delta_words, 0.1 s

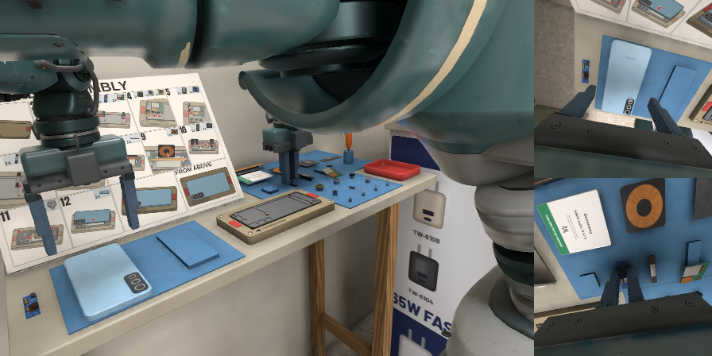R 38 253 762, 0 100 0, 79 0 61, 14. L -244 197 414, 0 100 0, 80 0 61, 92. Base. Camera 271, -2 31 95, 100 6 0

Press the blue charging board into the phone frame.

R up 5 tipaway 0 close 5
